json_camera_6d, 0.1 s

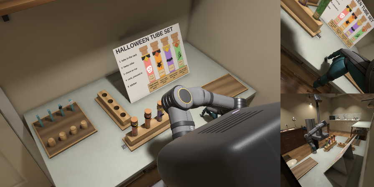R 338 126 1146, 2 71 71, -51 -60 62, 55, tips 13 -7 104, 13 85 105, 5 36 62. Base. Camera 960, 0 -67 -74
{"arm": {"position": [0.338, 0.126, 1.146], "rotation": [-0.860, 0.375, -0.347, -0.510, -0.600, 0.616], "gripper": 0.055, "thumb": [0.013, -0.007, 0.104], "index": [0.013, 0.085, 0.105], "middle": [0.005, 0.036, 0.062]}, "base": [0.000, 0.000, 0.000]}

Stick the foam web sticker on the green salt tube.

{"arm": {"position": [0.338, 0.128, 1.147], "rotation": [-0.857, 0.379, -0.350, -0.515, -0.598, 0.614], "gripper": 0.055, "thumb": [0.013, -0.007, 0.104], "index": [0.012, 0.085, 0.105], "middle": [0.005, 0.036, 0.062]}, "base": [0.000, 0.000, 0.000]}
